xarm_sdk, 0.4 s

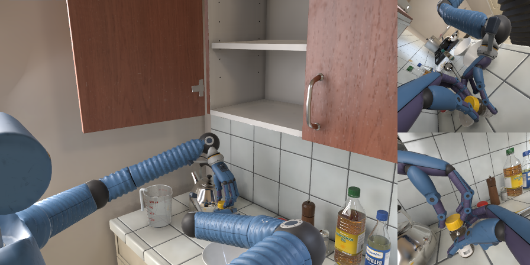R 794 353 89, 56 70 -45, 80 -60 6, 47, tips 14 11 144, 23 72 142, 5 73 143, -10 36 58. L 801 352 142, 0 -1 -100, 7 100 -1, 36, tips 15 -16 145, 23 -67 142, 6 -67 142, -10 -61 137. Camera -31 -595 783, 59 76 -27, 79 -62 -3
right.set_servo_cartesian([794.2, 353.2, 89.3, 172.0, -63.2, 60.2])
right.set_gripper_position(344)
right.move_thumb(14.4, 10.8, 144.3)
right.move_index(23.3, 72.4, 141.9)
right.move_middle(5.3, 73.2, 142.7)
right.move_ring(-9.6, 35.8, 58.1)
left.set_servo_cartesian([801.2, 352.0, 141.8, -179.5, 0.3, 176.0])
left.set_gripper_position(261)
left.move_thumb(14.6, -16.2, 144.7)
left.move_index(23.0, -66.9, 142.4)
left.move_middle(5.8, -66.7, 142.2)
left.move_ring(-10.3, -61.3, 137.5)

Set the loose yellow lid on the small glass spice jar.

right.set_servo_cartesian([794.4, 354.1, 89.5, 172.3, -63.1, 60.0])
right.set_gripper_position(233)
right.move_thumb(16.2, 20.1, 145.2)
right.move_index(23.0, 65.8, 140.8)
right.move_middle(5.2, 66.2, 140.8)
right.move_ring(-9.1, 35.2, 58.2)
left.set_servo_cartesian([801.4, 353.4, 138.2, -179.6, -0.3, 175.9])
left.set_gripper_position(162)
left.move_thumb(15.2, -18.5, 144.7)
left.move_index(23.0, -65.4, 141.9)
left.move_middle(5.8, -66.1, 141.7)
left.move_ring(-10.4, -62.1, 137.5)
